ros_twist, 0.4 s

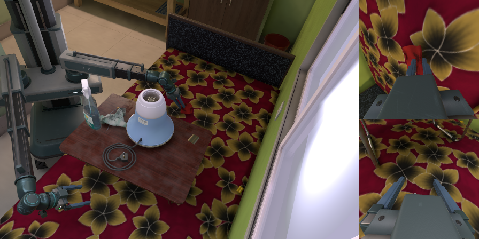R 841 124 79, -24 75 -62, 96 30 -1, 80. L 369 762 25, 26 47 -84, -40 -74 -54, 16. Camera 1436 264 1245, -60 28 -75, 31 94 10

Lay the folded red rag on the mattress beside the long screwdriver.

right_twist: {linear: {x: 0.000, y: 0.000, z: 0.000}, angular: {x: 0.00, y: 0.00, z: 0.00}}
right_gripper: {position: 0.080}
left_twist: {linear: {x: -0.026, y: -0.044, z: 0.000}, angular: {x: 0.00, y: 0.00, z: 0.00}}
left_gripper: {position: 0.016}
